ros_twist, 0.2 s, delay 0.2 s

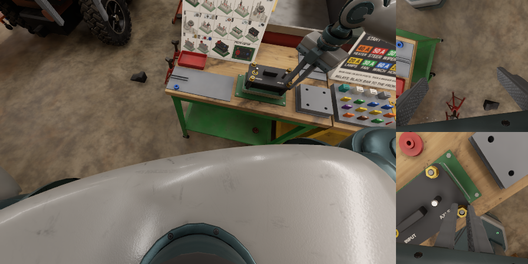R 423 -461 114, 0 0 -100, -93 -36 0, 16. L 657 267 295, 0 0 -100, 0 100 0, 128. Head -10 69. Camera 109 -11 555, 35 -6 -93, -17 -98 0

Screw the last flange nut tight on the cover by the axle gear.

right_twist: {linear: {x: 0.000, y: 0.000, z: 0.000}, angular: {x: 0.00, y: 0.00, z: -1.37}}
right_gripper: {position: 0.000}
left_twist: {linear: {x: 0.000, y: 0.000, z: 0.000}, angular: {x: 0.00, y: 0.00, z: 0.00}}
left_gripper: {position: 0.128}
head: {pan: 0.00, tilt: 0.00}
